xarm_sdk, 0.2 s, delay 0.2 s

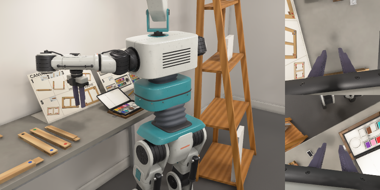R 352 -154 103, 0 0 -100, 36 93 0, 40. L 399 301 107, 0 0 -100, -97 -25 0, 38. Base. Camera -1095 903 745, 77 -53 -35, -58 -82 -4
right.set_servo_cartesian([352.2, -153.9, 103.1, 179.8, 0.0, 158.8])
right.set_gripper_position(267)
left.set_servo_cartesian([399.3, 301.4, 107.0, -179.9, -0.1, -75.4])
left.set_gripper_position(254)
base.move(0.0, 0.0, 0.0)

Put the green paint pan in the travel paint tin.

right.set_servo_cartesian([414.6, -230.2, 94.9, 180.2, 0.1, 142.2])
left.set_servo_cartesian([399.4, 301.5, 107.0, -179.9, -0.1, -75.4])
